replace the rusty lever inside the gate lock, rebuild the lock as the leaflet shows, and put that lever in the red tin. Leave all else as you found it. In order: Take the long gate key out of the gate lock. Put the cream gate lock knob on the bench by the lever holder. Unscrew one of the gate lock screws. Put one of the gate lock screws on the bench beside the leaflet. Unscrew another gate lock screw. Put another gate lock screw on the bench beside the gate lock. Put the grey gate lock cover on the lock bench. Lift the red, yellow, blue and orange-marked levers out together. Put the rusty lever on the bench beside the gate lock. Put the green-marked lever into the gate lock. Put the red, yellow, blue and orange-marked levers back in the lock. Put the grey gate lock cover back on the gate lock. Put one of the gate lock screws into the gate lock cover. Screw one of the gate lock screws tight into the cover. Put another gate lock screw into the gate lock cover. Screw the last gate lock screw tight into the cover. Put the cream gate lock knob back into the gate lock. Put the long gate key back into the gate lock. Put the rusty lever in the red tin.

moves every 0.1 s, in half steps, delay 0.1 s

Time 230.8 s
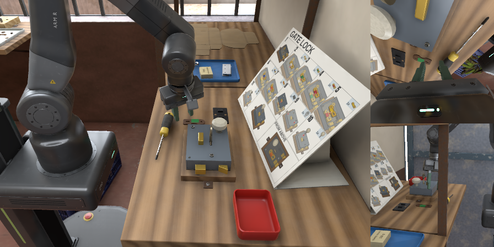C537 R497617419500596527416515449035e443485403

R504520530479424489500
R505520532479424489500
R505522532482426490500
R507524531482432490500
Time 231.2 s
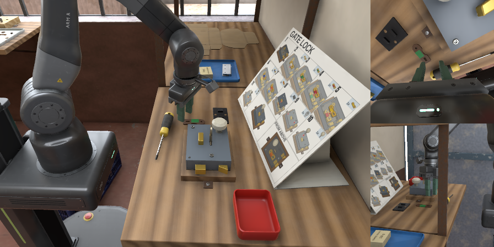C537 R498621426497599510460508409035e448488412

R507522524486448492500
R505518516491464496500
R501510506496482498500
hold
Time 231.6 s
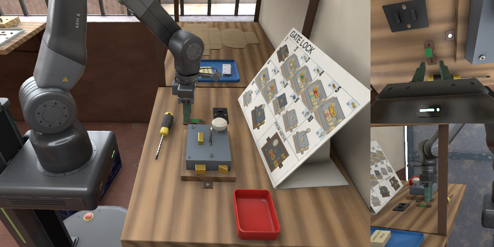C537 R500626431499600500496500400035e451490418

hold
hold
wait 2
R498498497
hold
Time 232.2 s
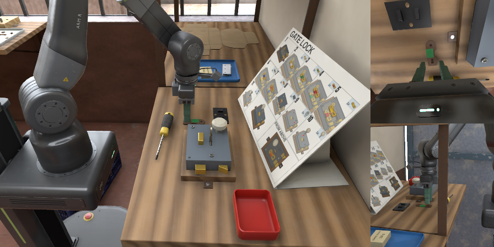C537 R500626431500600500496500400035e450490418

hold
hold
R499512498
R499522498
R499524498
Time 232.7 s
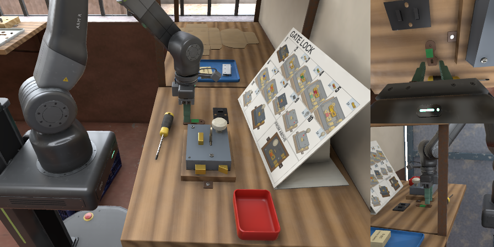C537 R500628430500600500496500400035e452491419

R497520499
R497510499
R500502500
R500500500500500500465
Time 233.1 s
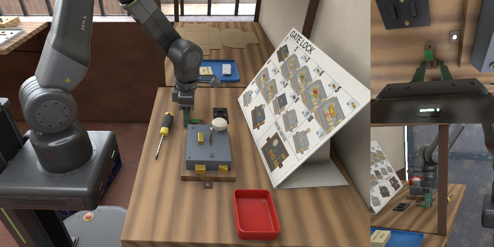C537 R500631430500600500496500400035e455492421

hold
hold
hold
hold
hold
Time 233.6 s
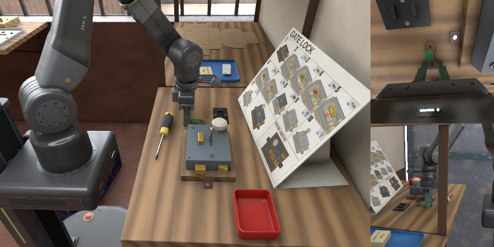C537 R500631430500600500496500400027e455492421

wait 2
R499494498
R499482498
R502454492500504500500
R505428485500508500500
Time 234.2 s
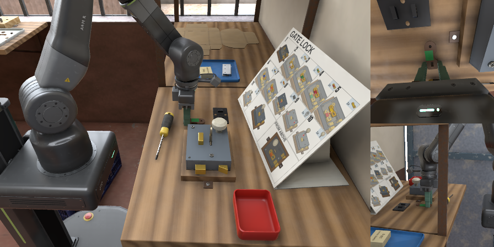C537 R500629430500600500496500400027e451490418

R511416468500514500500
R517416452500524500500
R527426437500532500500
R531438425500538500500
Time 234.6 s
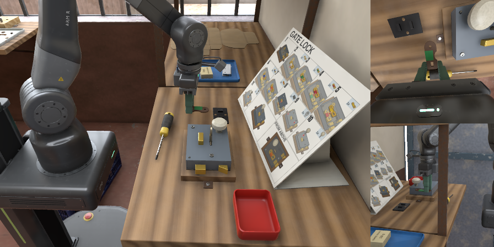C537 R503611422500600500481500402027e440484407

R535454415500544500500
R537466412497546499500
R540476408497548499500
R540484405500548500500
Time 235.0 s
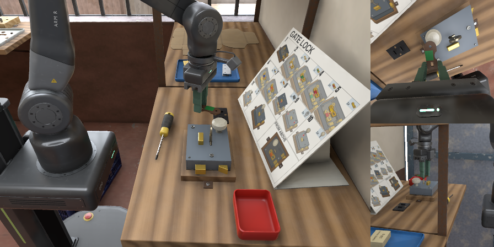C537 R511601403500600500450500414027e440484400

R540492405500548500500
R540498405497550499500
R540506405497550499500
R540512405500548500500
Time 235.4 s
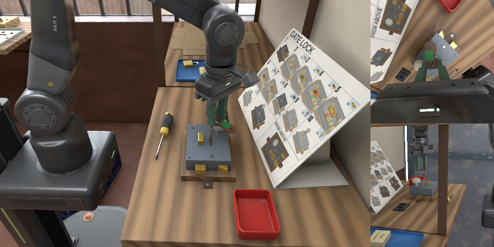C537 R520600382500600500421500439027e448486394

R539518406500548500500
R538524409497548499500
R537530412497548499500
R537538414499544498500
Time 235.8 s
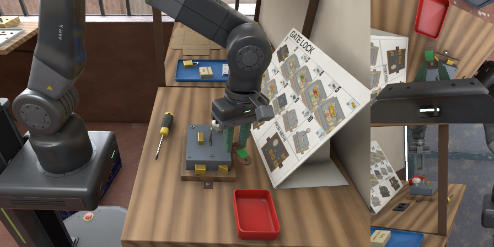C537 R529604362500600500404500472027e461492386

R533550424499540498500
R525558438498534501500
R517550462500520500500
R506538482499508498500
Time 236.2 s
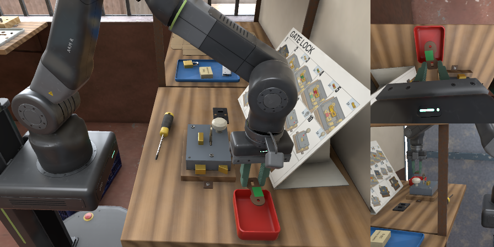C537 R536616346499600501400499500027e473500378

R500520496
hold
hold
R498496501500502500500
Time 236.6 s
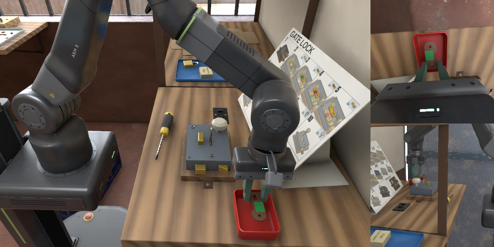C537 R536620344500600500400500502027e474501377

hold
R498498501
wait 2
R498498504
hold
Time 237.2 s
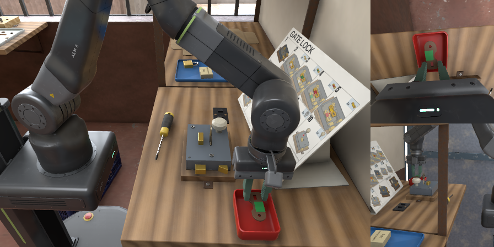C537 R536620345500600500400500503027e474501377

hold
hold
R500506500
R500514500
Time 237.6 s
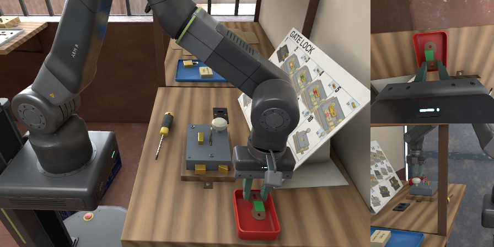C537 R536620345500600500400500503027e474501377

R500528500
R498538501
R498540501
R498532501500502500510
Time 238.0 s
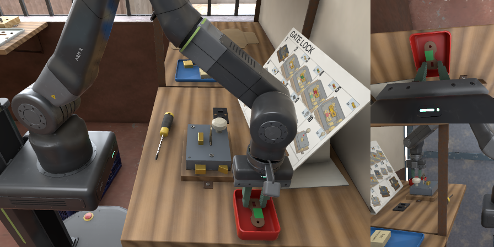C537 R537628345500600500400500503027e479504376

R497518502500502500505
R497504502499500498500
R498500501
hold
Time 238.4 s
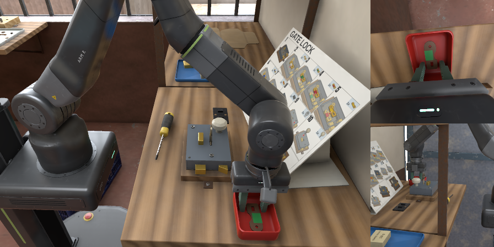C537 R537630345500600500400500503032e480505376

hold
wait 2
R498478501
R498456501
R498442501
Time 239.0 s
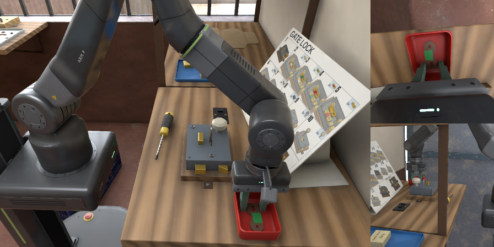C537 R537627345500600500400500503032e477503377

R496438500500500500540
R482428502500500500540
R466418502500500500540
R453414503500500500540
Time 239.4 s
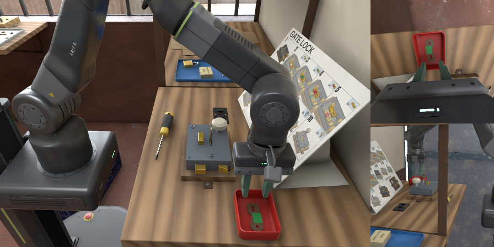C537 R534613345500600500400500503053e467496379

R448420503500500500540
R459438502501500502538
R473458502
R489478502
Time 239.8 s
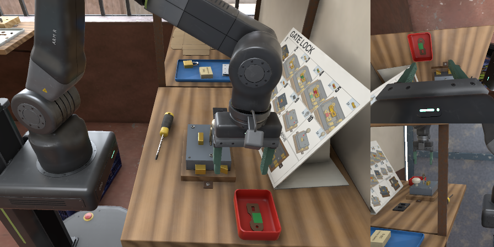C537 R525597345500600500400500503104e454489381

hold
R498500501
hold
hold
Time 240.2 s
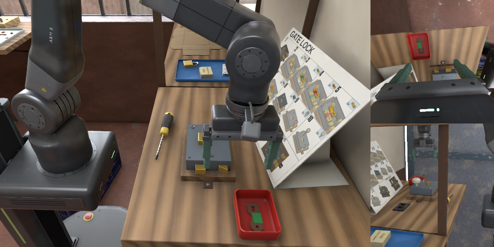C537 R524596345500600500400500503110e454489382

hold
hold
hold
hold
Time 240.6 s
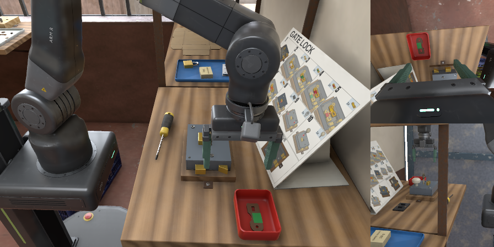C537 R524596345500600500400500503110e454489382

hold
hold
hold
hold
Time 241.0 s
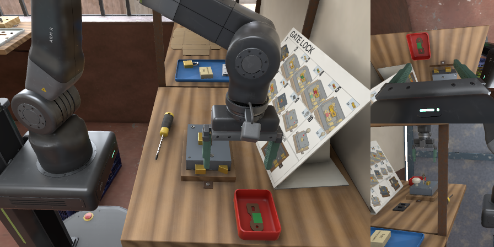C537 R524596345500600500400500503110e454489382

done
